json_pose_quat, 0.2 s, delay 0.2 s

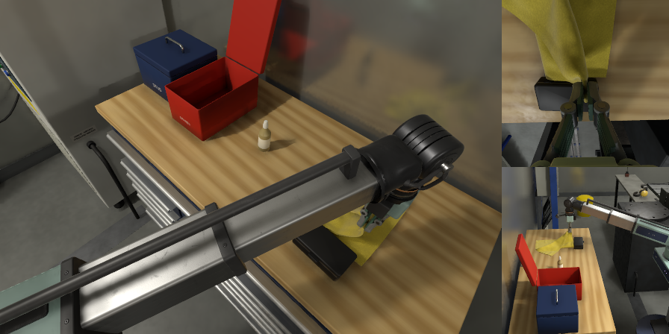R 771 -320 112, 0 0 -100, 0 -100 0, 5. Base. Camera 393 -322 624, 48 42 -77, 69 -73 3
{"arm": {"position": [0.771, -0.320, 0.112], "rotation": [0.001, -1.000, 0.000, -0.001], "gripper": 0.005}, "base": [0.000, 0.000, 0.000]}

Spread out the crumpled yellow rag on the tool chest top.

{"arm": {"position": [0.768, -0.327, 0.103], "rotation": [0.001, -1.000, 0.008, 0.021], "gripper": 0.003}}
